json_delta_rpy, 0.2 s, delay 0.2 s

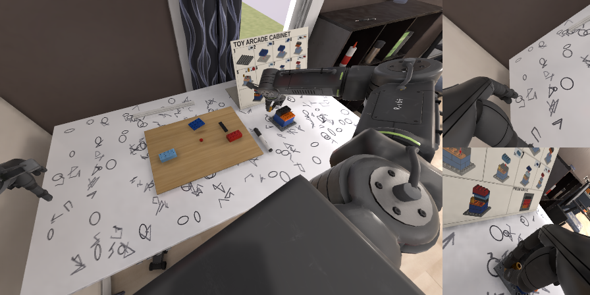R 462 -521 800, 1 0 -100, 27 -96 0, 2, tips 13 31 104, 20 41 105, 3 51 106, -9 36 47, -19 35 42. L 490 241 903, 0 0 -100, -99 -17 0, 81, tips 12 8 104, 20 -86 105, 5 -87 105, -9 -34 55, -18 -33 50. Base. Head -33 55. Camera 114 -41 1285, 48 -32 -82, -55 -84 0

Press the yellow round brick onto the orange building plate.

{"right": {"position": {"x": -15.9, "y": -11.8, "z": -1.1}, "rotation": {"roll": 0.0, "pitch": -0.1, "yaw": -0.1}, "grip": 0.00}}
